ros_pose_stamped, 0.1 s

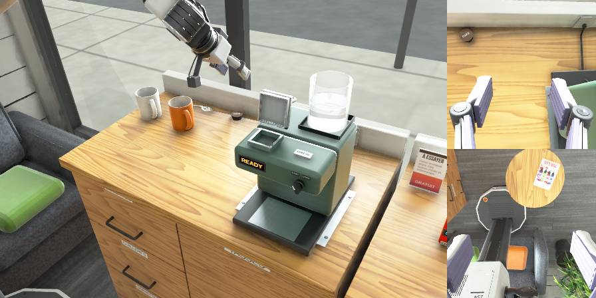R 564 -246 648, 0 0 -100, 0 -100 0, 96. L 575 674 283, 12 63 -77, 99 -9 8, 60. Camera 1096 -90 710, -49 65 -59, 82 56 -6
right_pose: {position: {x: 0.5641, y: -0.2462, z: 0.6479}, orientation: {x: 1.000, y: 0.000, z: -0.001, w: 0.000}}
right_gripper: {position: 0.0960}
left_pose: {position: {x: 0.5751, y: 0.6739, z: 0.2830}, orientation: {x: -0.683, y: -0.645, z: -0.275, w: 0.202}}
left_gripper: {position: 0.0602}

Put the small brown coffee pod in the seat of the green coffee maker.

right_pose: {position: {x: 0.5642, y: -0.2466, z: 0.6479}, orientation: {x: 1.000, y: 0.000, z: 0.000, w: 0.000}}
left_pose: {position: {x: 0.5421, y: 0.7061, z: 0.2513}, orientation: {x: -0.681, y: -0.650, z: -0.264, w: 0.208}}
